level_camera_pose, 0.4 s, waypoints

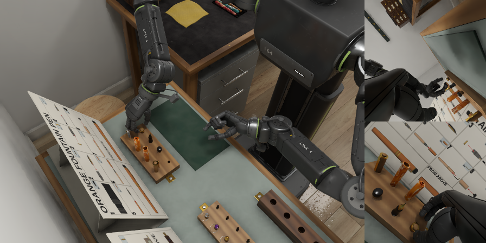R -129 860 595, 0 100 1, -77 0 -63, 25, tips 13 20 104, 20 58 105, 5 58 105, -9 34 55, -18 33 50. L 85 814 540, -90 14 -40, 41 -1 -91, 11, tips 12 -23 104, 13 -56 105, 5 -37 62, -8 -34 55, -18 -33 50. Base. Camera 917, 0 81 58, 100 0 0
R468715399500600501423500437025t500500500i500500500m500500500r500500500l500500500 L521704385410514460541499409011t500500500i500500500m500500500r500500500l500500500 B500500500

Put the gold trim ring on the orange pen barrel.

R468717399500600500423500437026i500501501m500501501r500500499 L521704385410514460541500409011i499500501
